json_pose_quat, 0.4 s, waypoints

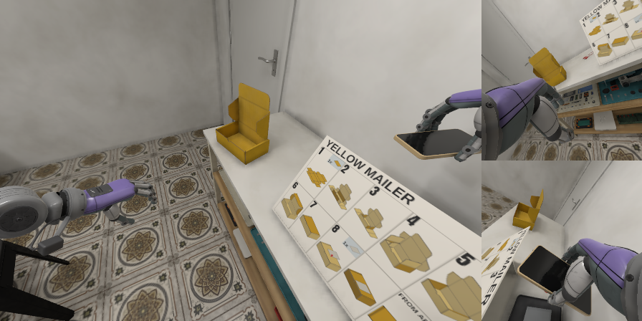R 513 -387 1090, 1 -1 -100, 97 23 1, 70, tips 15 5 125, 21 90 126, 4 90 126, -12 90 121. L 429 293 890, 21 -15 -97, -79 55 -26, 56, tips 15 -12 125, 21 -82 125, 4 -83 126, -13 -82 122. Base. Camera 172 6 1313, 74 6 -66, 8 -100 0
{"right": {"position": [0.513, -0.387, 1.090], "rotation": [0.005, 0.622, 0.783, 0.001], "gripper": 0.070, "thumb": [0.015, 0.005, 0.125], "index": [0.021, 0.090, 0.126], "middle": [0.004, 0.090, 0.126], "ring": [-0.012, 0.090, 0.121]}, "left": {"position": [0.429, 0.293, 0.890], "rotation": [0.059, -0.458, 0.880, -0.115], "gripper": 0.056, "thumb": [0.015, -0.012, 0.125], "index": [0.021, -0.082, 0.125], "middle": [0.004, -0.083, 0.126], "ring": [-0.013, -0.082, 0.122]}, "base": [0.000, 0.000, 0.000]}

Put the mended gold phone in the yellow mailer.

{"right": {"position": [0.499, -0.234, 1.091], "rotation": [0.010, 0.703, 0.711, 0.011], "gripper": 0.055, "thumb": [0.015, 0.041, 0.120], "index": [0.020, 0.069, 0.125], "middle": [0.004, 0.079, 0.125], "ring": [-0.012, 0.084, 0.121]}, "left": {"ring": [-0.013, -0.083, 0.122]}}
